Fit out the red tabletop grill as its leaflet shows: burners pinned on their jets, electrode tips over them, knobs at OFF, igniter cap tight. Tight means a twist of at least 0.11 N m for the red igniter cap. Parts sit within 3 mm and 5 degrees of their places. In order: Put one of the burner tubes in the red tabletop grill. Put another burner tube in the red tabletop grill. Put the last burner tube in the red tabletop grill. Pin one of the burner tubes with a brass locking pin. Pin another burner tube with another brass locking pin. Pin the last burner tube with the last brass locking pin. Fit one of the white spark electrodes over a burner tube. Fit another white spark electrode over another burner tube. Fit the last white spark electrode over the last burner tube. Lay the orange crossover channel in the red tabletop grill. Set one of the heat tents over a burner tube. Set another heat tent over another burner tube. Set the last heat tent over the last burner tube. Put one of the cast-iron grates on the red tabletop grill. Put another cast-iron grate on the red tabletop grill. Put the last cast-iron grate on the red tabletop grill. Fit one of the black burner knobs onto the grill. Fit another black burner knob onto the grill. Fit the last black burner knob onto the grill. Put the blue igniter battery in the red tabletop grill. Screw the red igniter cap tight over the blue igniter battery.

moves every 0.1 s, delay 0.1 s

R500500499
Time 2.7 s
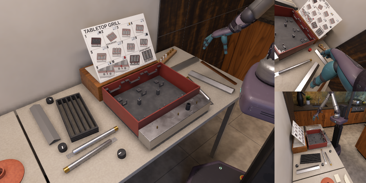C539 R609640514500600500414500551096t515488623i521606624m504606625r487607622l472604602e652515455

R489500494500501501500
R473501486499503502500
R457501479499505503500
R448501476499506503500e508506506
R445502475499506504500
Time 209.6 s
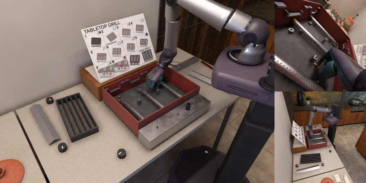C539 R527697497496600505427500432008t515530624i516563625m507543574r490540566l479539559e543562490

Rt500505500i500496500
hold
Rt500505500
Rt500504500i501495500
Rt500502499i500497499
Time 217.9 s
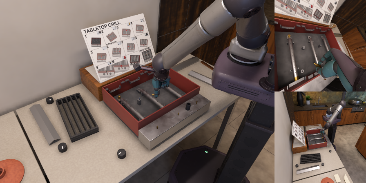C539 R525661442497599486523514596002t515535624i516559625m507545565r490542558l478541552e568538389

R518503474503519497500
R523504470504518496500
R525504467504518495500
R526504467504518495500
R525505466504518495500
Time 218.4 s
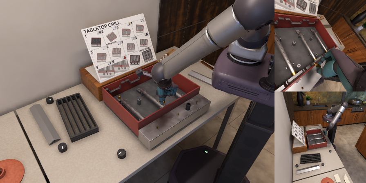C539 R531663431499600491545508589002t515535624i516559625m507545565r490542558l478541552e572541382

R526505467504517495500
R524506468504516495500
R519512477503512496500
R512520487
R506526496
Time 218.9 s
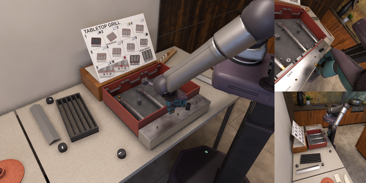C539 R541666419504600497564500577002t515535624i516559625m507545565r490542558l478541552e576546377

R502529500
R501530501499500500500
R501529501
R501525501
R500519501
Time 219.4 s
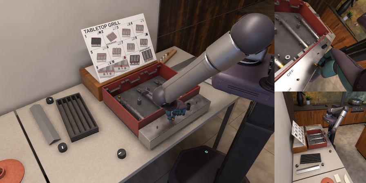C539 R541678419504600497565500576002t515535624i516559625m507545565r490542558l478541552e572554375

R500512500
R500507500
hold
hold
hold
